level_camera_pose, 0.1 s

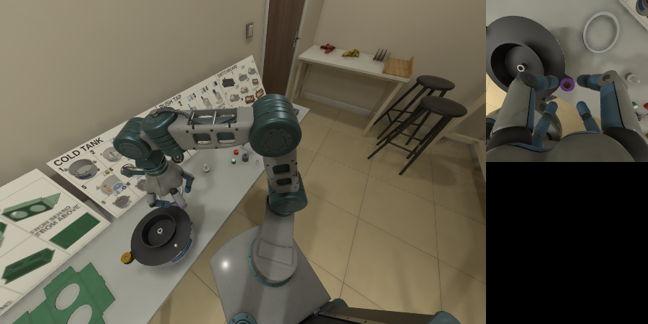R -227 499 264, 0 100 0, 73 0 68, 56, tips 0 -34 158, 38 0 158, 0 40 158, -40 0 158. Base. Camera 680, 0 77 64, 100 0 0
R443625316500600500573500568056t500500500i500500500m500500500r500500500 B500500500

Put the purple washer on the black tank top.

R443625316500600500573500568047t500503499i495500499m500493499r506500500
